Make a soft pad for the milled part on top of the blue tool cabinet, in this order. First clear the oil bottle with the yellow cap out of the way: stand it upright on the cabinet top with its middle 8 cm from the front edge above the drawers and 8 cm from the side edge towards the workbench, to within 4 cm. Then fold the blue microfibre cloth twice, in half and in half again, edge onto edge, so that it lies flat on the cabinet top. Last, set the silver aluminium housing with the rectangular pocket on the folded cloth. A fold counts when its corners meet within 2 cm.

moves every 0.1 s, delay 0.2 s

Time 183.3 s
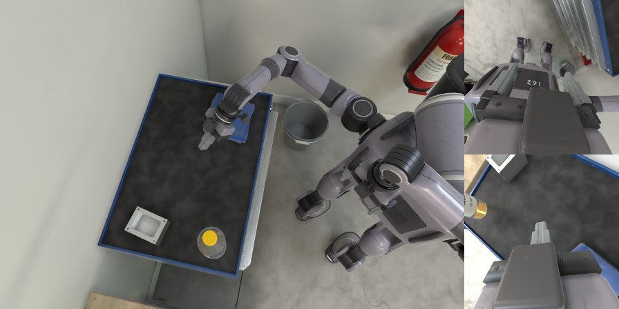C568 R471737350448575460444506583000e543722424 L576697300500600501445499584094e630659255

R494495499500498503500e501495500
R495496500500499503500e501495500
R496496501500499503500
R497497501
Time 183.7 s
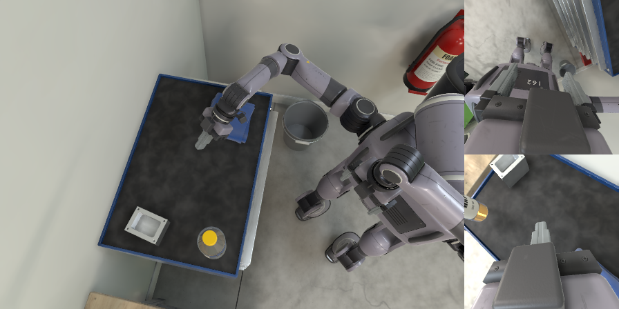C568 R468735350445572459442502582000e543720424 L576697300500600501445499584094e630659255

R497498501500500501500
R498498500501500501500
hold
R500499500500500501500
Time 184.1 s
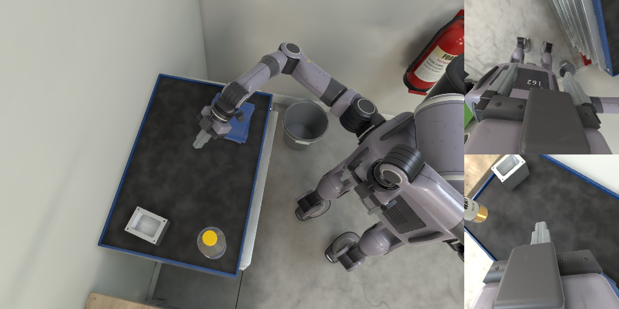C568 R467734350443571459442501581000e543719424 L576697300500600501445499584094e630659255

hold
hold
hold
R493503484500501500500e491493489
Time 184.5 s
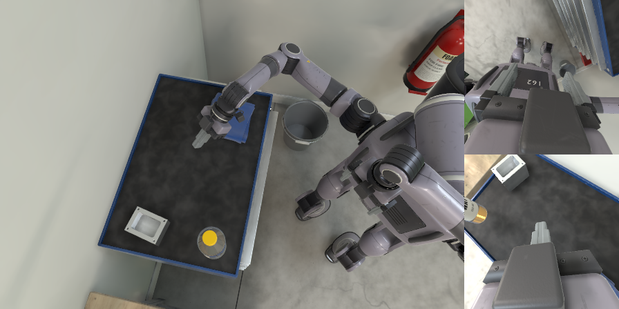C568 R467733350442571459442500581000e544719424 L576697301500600501445499584094e630659255

R485506467500502500500
R478508452500503500500
R475511445500504500500
R474511441500504500500
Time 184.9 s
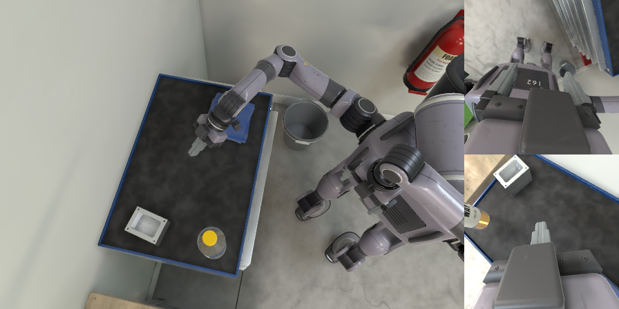C568 R461736339442571460444500583000e537716415 L576697300500600501445499584094e630659255

R473511440500504500500
R473510441500504501500
R474510441500504501500e485497435
R475510442500503500500e492497432
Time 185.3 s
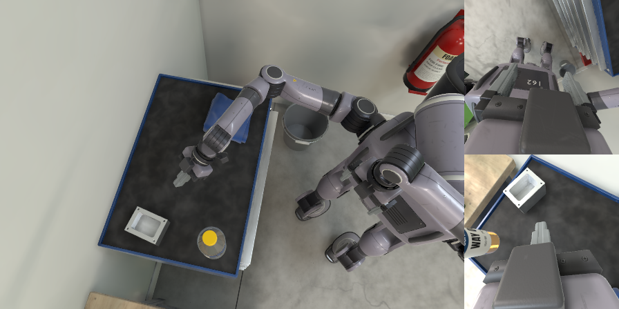C568 R450740314440571464448500586000e525715391 L576697300500600501445499584094e630659255

R476509446500503500500
R481509456
R486507467499502501500
R492503483
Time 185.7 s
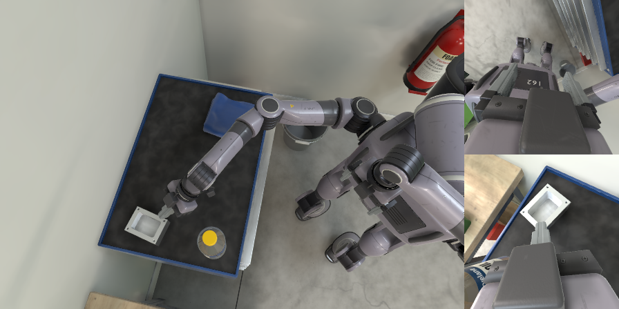C568 R441744292439572466452500588000e524715363 L576697300500600501445499584094e630659255

hold
hold
hold
R496506498
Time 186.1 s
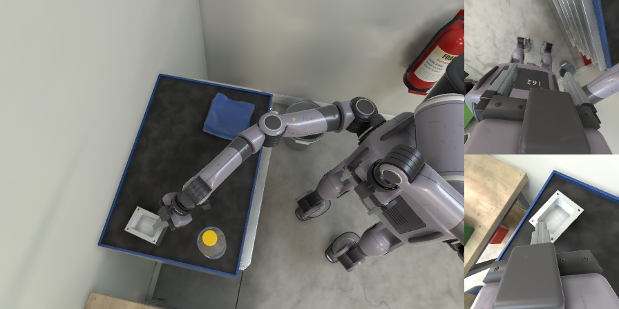C568 R439745288438571466453500588000e525715355 L576697301500600501445499584094e630659255

R492512496
R493514496
R497511498
R499509500
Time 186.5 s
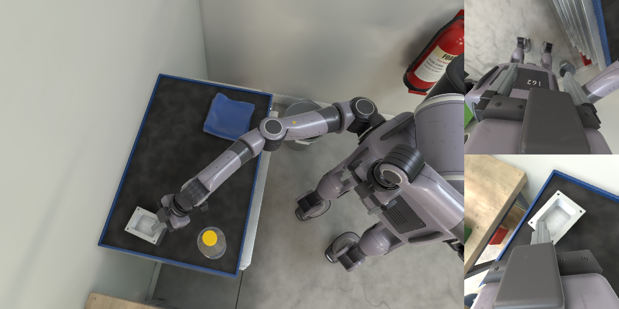C568 R437749286438571466453500588000e526718351 L576697300500600501445499584094e630659255

R500507500
R500505500
hold
R500506500
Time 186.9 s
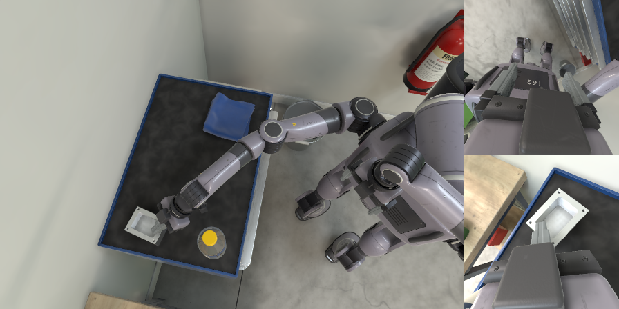C568 R436751286437570466453500588000e526719351 L576697301500600501445499584094e630659255

hold
R501506501
R508505504
R518506509
R527506514
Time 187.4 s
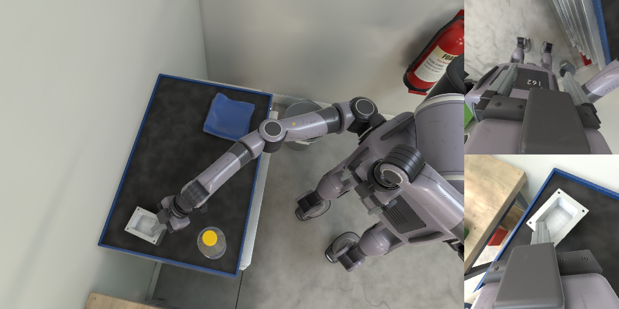C568 R437751287437570466453500588000e525719354 L576697300500600501445499584094e630659255

R530506516e495495542
R529506515
R525506513
R515506509
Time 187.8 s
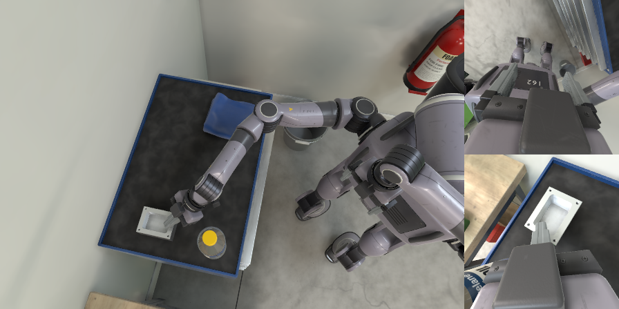C568 R448750292437569465452500588000e523717371 L576697300500600501445499584094e630659255

R506506504
R501506501502501498500
hold
hold
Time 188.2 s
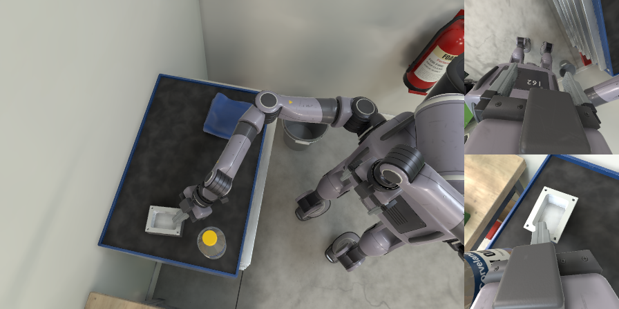C568 R452750294437570466453500588000e523717375 L576697300500600501445499584094e630659255

R501492501501500499540
R500479502501501498540
R497474504500506498540
R495483507501512496540
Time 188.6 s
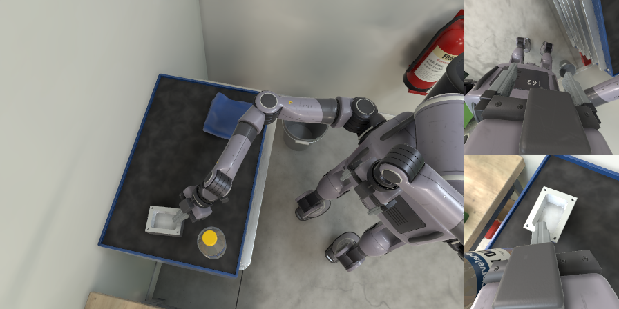C568 R452747294437571467453500588000e523715374 L576697300500600501445499584094e630659255

R490495511502519494522
R487501514502525493500
R487503516502527493500
R488503515502526493500
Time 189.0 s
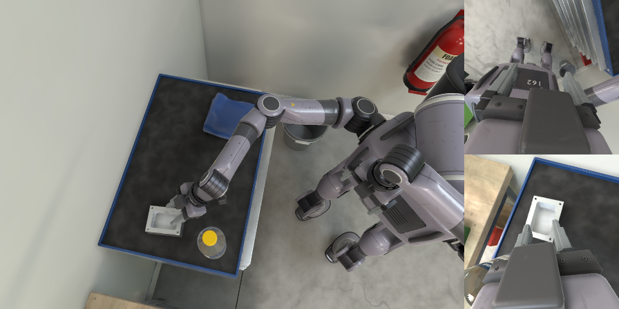C568 R448743298437576484477501597044e524712366 L576697301500600501445499584094e630659255

R491502512501521494500
R494502508501515496500
R497501505501508498500
hold
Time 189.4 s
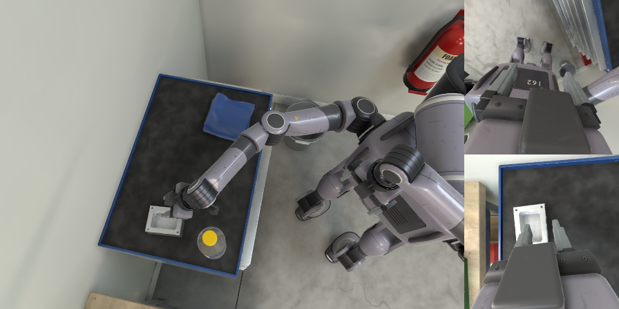C568 R444744304442582504508500600044e527711352 L576697300500600501445499584094e630659255

hold
R498510501500502501500
R496519501500503502500
R495521501500503501500
